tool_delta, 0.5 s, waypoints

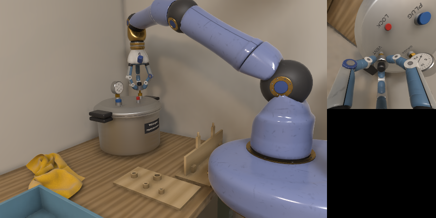R -106 169 1063, 0 100 1, -95 0 33, 27, tips 0 -22 146, 19 10 146, -19 10 146. Base. Camera 413, -1 25 97, 100 3 0

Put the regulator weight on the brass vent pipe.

R500500512500500500486t501514494i482491490m517491491 B500500500
